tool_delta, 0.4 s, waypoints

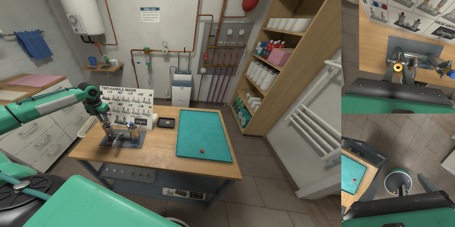R 522 340 114, 0 100 0, 57 0 -82, 110. L -414 490 510, 0 100 0, 100 0 -8, 25. Base. Camera 1482, 0 65 76, 100 0 0

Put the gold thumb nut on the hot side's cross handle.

L500500507500500500494 B500500500
